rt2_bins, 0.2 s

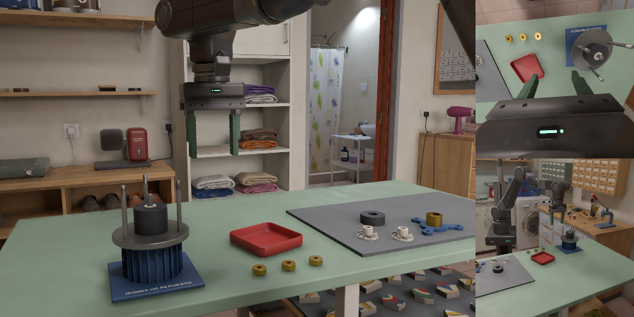R 557 402 220, 0 0 -100, -35 94 -1, 67. Camera -165 350 318, 99 1 -16, 1 -100 -1

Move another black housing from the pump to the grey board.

0 110 162 130 128 128 128 99
